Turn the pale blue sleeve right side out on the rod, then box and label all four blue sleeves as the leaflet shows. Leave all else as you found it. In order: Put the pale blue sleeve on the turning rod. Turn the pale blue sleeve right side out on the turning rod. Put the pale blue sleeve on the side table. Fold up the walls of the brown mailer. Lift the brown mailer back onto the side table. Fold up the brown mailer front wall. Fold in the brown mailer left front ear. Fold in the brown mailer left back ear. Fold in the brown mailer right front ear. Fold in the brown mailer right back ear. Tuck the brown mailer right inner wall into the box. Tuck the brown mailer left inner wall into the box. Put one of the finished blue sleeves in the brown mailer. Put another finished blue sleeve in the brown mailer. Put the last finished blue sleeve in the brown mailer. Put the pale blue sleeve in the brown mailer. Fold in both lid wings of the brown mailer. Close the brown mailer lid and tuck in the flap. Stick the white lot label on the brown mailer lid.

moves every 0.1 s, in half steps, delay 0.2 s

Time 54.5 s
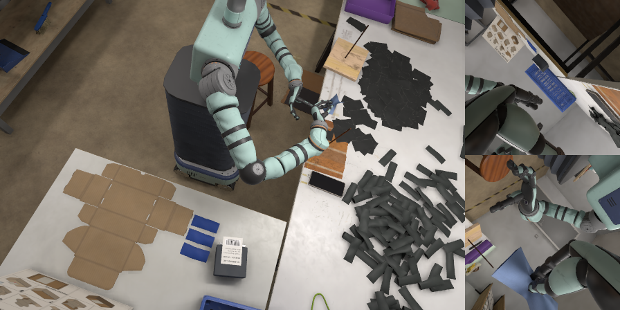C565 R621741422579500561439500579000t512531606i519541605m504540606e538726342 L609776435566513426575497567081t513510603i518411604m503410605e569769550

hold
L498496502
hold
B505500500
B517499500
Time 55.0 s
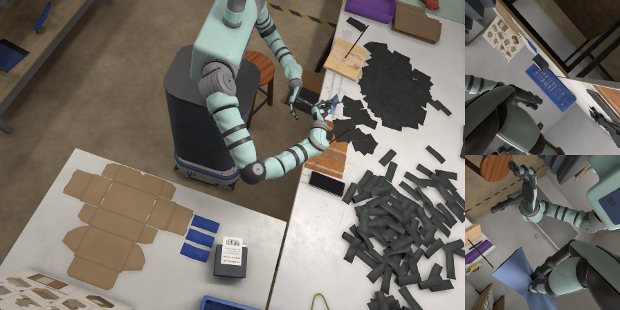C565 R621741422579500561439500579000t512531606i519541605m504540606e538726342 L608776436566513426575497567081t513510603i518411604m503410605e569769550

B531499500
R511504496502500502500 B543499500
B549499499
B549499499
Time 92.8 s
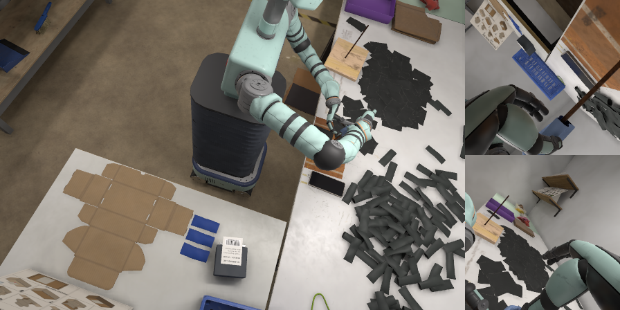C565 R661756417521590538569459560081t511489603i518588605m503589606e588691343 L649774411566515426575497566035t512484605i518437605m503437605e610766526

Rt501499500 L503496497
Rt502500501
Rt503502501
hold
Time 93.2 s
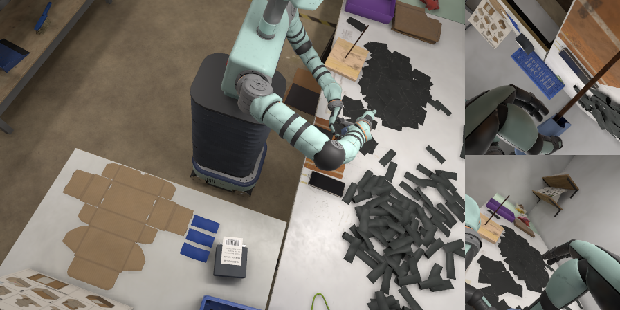C565 R661756417520590538569459560081t511486602i518588605m503589606e588691343 L651774410566515426575497566035t512484605i518437605m503437605e611766524

Rt503503502
Rt503504502
Rt503505502 L500498502
hold
Rt503505502
hold
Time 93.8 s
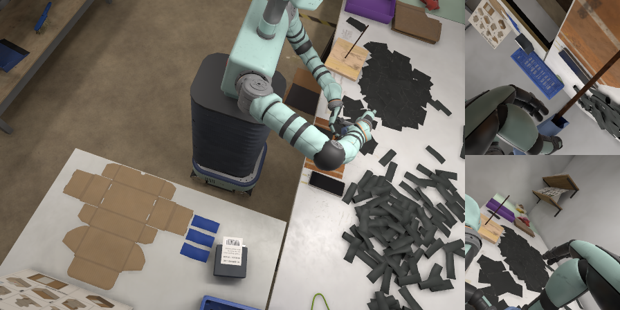C565 R661756417520590538569459560081t513487603i518588605m503589606e588691343 L651775410566515426575497566035t512484605i518437605m503437605e611766524

Rt503506502
hold
Rt502505502 Lt500493500i500504500m500505500
hold
Rt499502501 Li500504500m500505500
Rt498501500 Lt500494500i500504501m500505500
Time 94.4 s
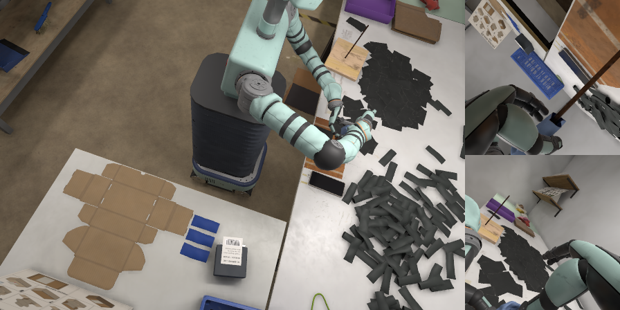C565 R661756417520590538569459560081t515491604i518588605m503589606e588691343 L651775410566515426575497566032t512483605i518438605m503438605e611766524

Rt498500500 L498498502i500504500m500505500
Rt497499500 Lt500495500i500505500m500506500
Rt497498499 Lt500494500i500506500m500506500
Rt497497499 Lt500494500i500505500m500506500
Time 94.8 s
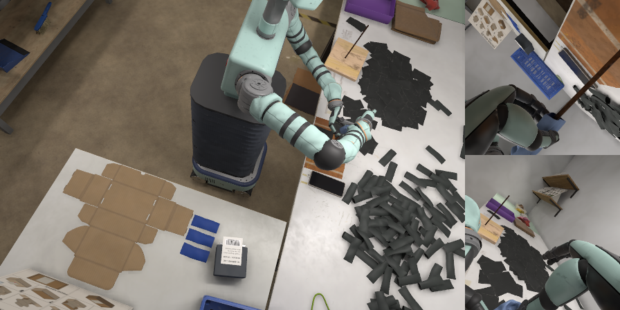C565 R661756417520590538569459560081t515493604i518588605m503589606e588691343 L651775410566515426575497566017t513474605i518444605m503446606e611766524

Rt498496499 Lt500494500i500506500m500506500
Rt498495499 L498496500t500493500i500506500m500506500
Rt497495498 Lt500492499i500506499m500506499
Rt497494498 Lt500490499i500507500m500507499
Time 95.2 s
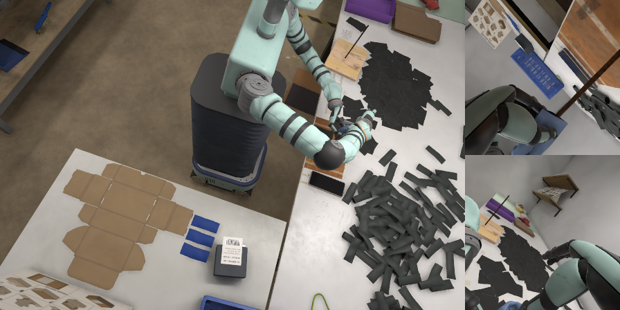C565 R661756417520590538569459560081t514493604i518588605m503589606e588691343 L651775410566515426575497566007t513470605i518449606m503452606e611766524

Rt497493498 Lt500495499i500506500m500507499
Li500507499m500507499
Rt497492497 Lt501491498i500505499m501504498
Lt501486497i499505498
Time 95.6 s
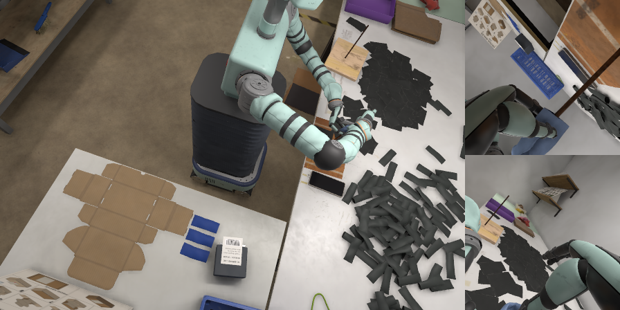C565 R661756417520590538569459560081t513493604i518588605m503589606e588691343 L651775410566515426575497566002t512470607i518454607m503456607e611766524

Rt497492497 Lm501503498
hold
Lm500504498
Rt500501500
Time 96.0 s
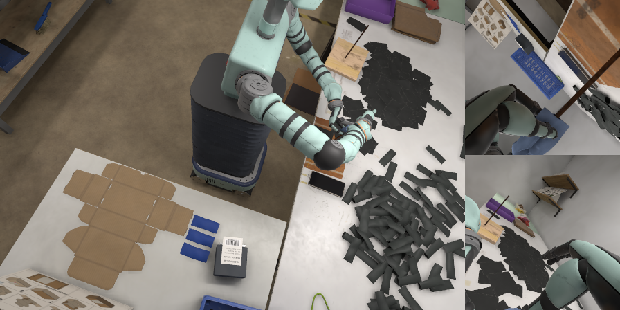C565 R661756417520590538569459560081t511485601i518588605m503589606e588691343 L651775410566515426575497566002t512470607i518455606m504457607e611766524

Rt501502501
Rt502504502
Rt503505502
Rt503505502 L496496501
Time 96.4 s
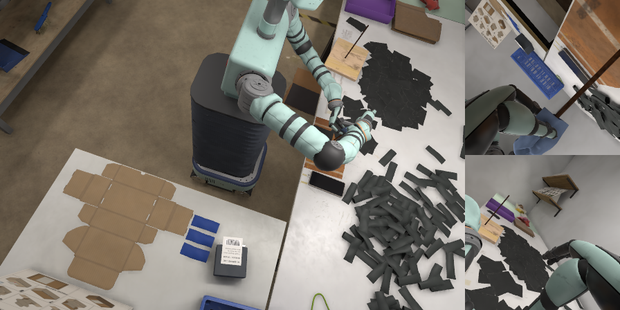C565 R661756417521590538569459560081t511485601i518588605m503589606e588691342 L651775410566515426575497566002t512470607i518455606m503457607e611766524

Rt503505502
hold
hold
Rt503505502
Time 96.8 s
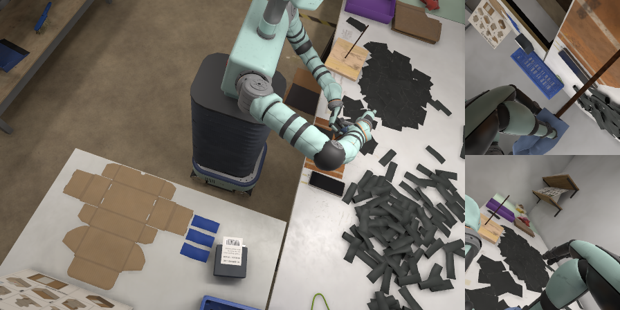C565 R661756417520590538569459560081t512488603i518588605m503589606e588691343 L651775410566515426575497566002t512470607i518455606m503457607e611766524

L496494501
L496488501
L496480499
L496476499
L496476501
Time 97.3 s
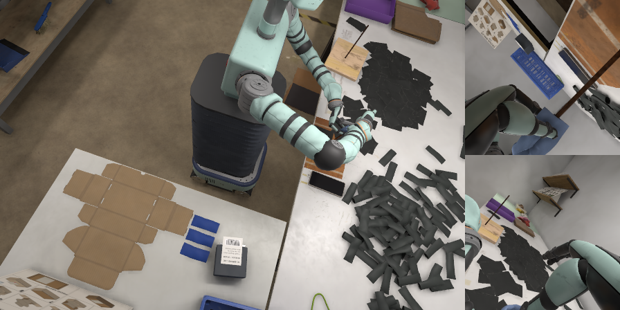C565 R661756417520590538569459560081t513490604i518588605m503589606e588691343 L651774410566515426575497566002t513470607i518455606m503457607e612766524

L494474501
Rt500501501 L496472499
Rt500501500 L496472499
Rt499500500 L496472501
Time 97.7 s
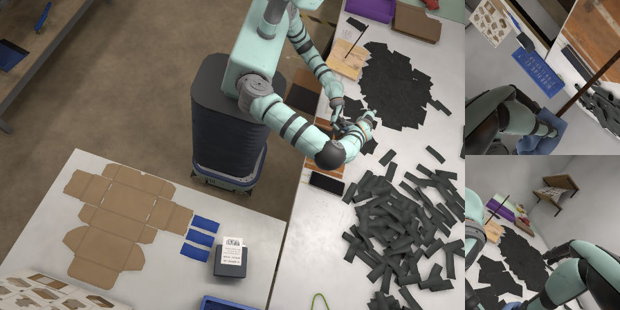C565 R661756417520590538569459560081t514491604i518588605m503589606e588691343 L651770409566515427575497566002t514471607i518455606m503457607e613765524

L496474501
Rt500499500 L498474500e513492499
L496480501
Rt500498499
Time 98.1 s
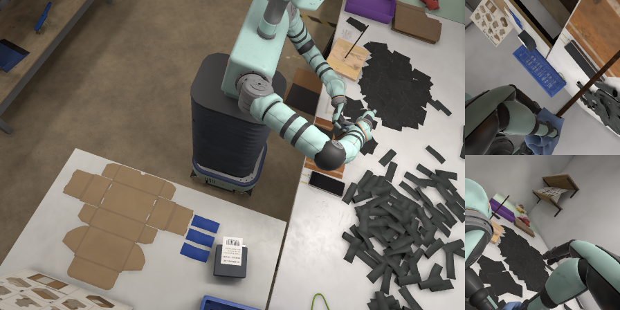C565 R661756417520590538569459560081t513491604i518588605m503589606e588691343 L652766409566515427575497566002t514470607i518455606m503457607e615764524

Rt499497499
Rt499496499
hold
Rt499495499
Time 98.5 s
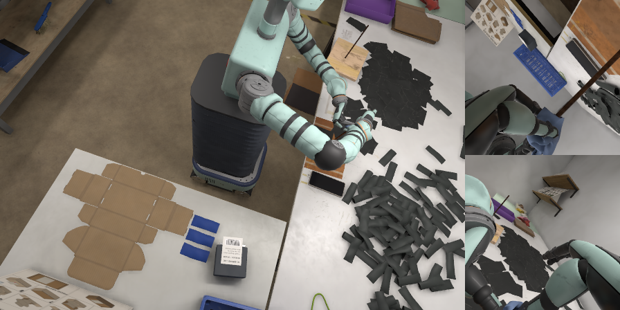C565 R661756417520590538569459560081t514492604i518588605m503589606e588691343 L652765409566515426575497566002t514470607i518455606m503457607e615764524

hold
Rt498495498 L496486501t499489497i500503499m500503498
Rt498494498 L494480499t499490498i500504499
L494474499t498500498i500498499m500497498
Rt498493498 L496474499t498495498i500500499m500503498
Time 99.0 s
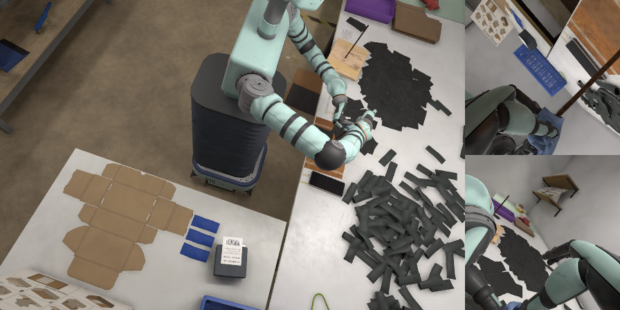C565 R661756417520590538569459560081t513492604i518588605m503589606e588691343 L652765409566515426575497566002t514470607i518455606m503456607e615764524

L496474499t497496497i500499499m501499498
Rt498494498 L498476500t495499496i500494499m501496498
L498480500i499493498m501495497
Rt497496498 Lt491499496
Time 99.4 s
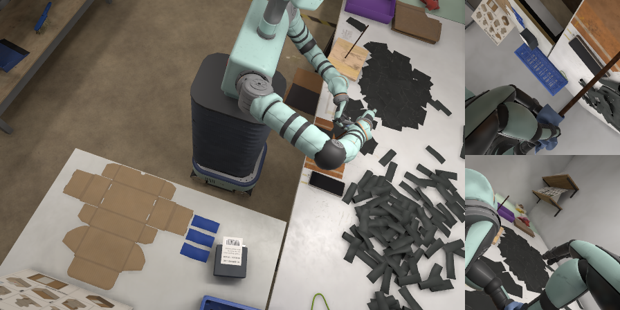C565 R661755417520590538569460560081t514489603i518588605m503589606e588690343 L652761408566515426575497566007t518472606i518454606m503451607e616763523

Lt492498497i499498499
Rt496500500 Lt497499499i500499500
Rt496502501 Lt500499501i500500501m499501500
Rt496503501
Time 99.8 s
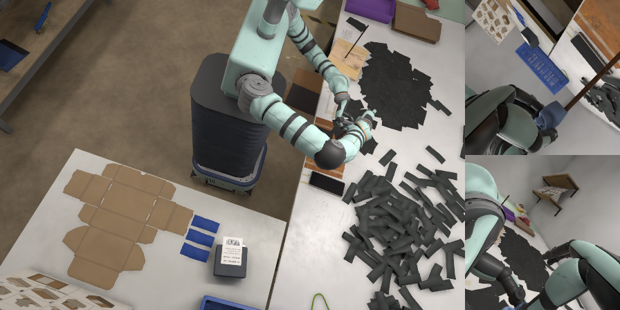C565 R661756417520590538569460560081t514485601i518588605m503589606e588691343 L652759408566515426575497566014t512473603i517446604m504446604e616763523

Rt496503501
Rt497503501 Lm500502500
Rt497504501
Rt498504501 Lt500499500m500501500
Rt498504501 Lt500501500i500499500m500499500
Rt499504501 Lt500503500i500498500m500498499
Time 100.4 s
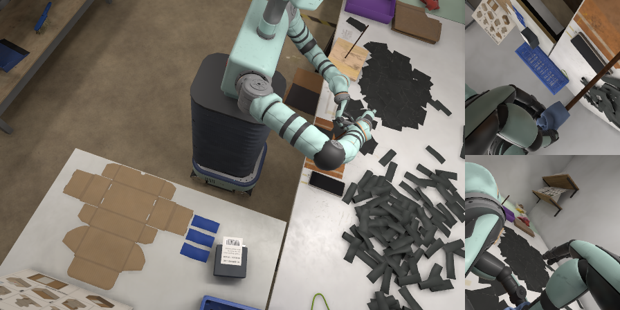C565 R661756417520590538569459560081t512487602i518588605m503589606e588691343 L652759408566515426575497566017t513475604i517446605m503446606e616763523

hold
Rt500504501
Rt501503501 Lt499502500i500498500m500498500
Lt499507500i500494500m500494500
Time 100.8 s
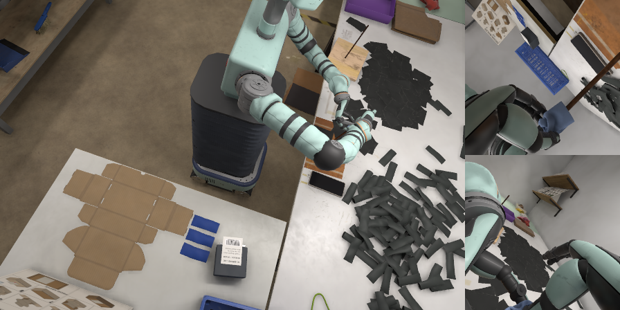C565 R661756417520590538569459560081t510490603i518588605m503589606e588691343 L652759408566515426575497566022t513478605i517444605m503444605e616763523

Rt502502501 Lt499507499
Rt503502501 Lt500505500
Lt500501500
Rt504500500 Lt500505500i500494500m500494500
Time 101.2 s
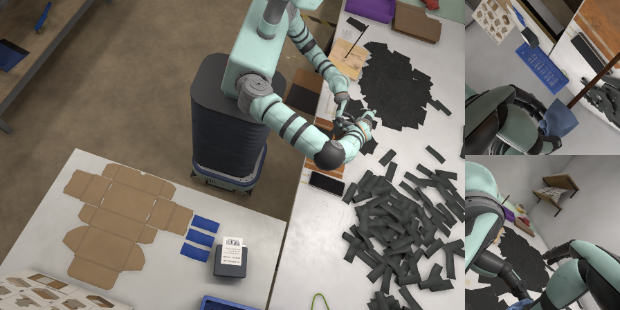C565 R661756417520590538569459560081t510491603i518588605m503589606e588691343 L652759408566515426575497566034t512485604i517438605m503438605e616763523

hold
hold
Rt504499500
hold
